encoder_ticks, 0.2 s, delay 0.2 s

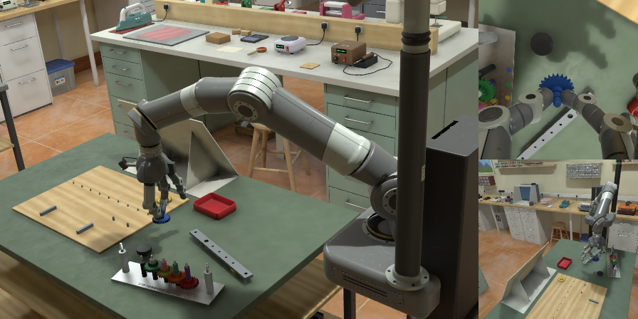R joints -36 48 -34 74 5 78 46, 695 188 139, 0 0 -100, 39 -92 0, 7, tips 0 -18 175, 30 99 175, 0 12 177, -30 97 175. Torso joints 782. Base. Camera -591 1182 1042, 63 -65 -43, -74 -66 -8
1634,2592,1665,2889,2103,2935,2566,7,0,-18,175,30,99,175,0,12,177,-30,97,175,782,0,0,2048

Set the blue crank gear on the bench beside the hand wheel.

1670,2628,1684,2897,2134,2875,2539,0,0,-5,170,30,95,176,0,-8,168,-30,96,176,782,0,0,2048
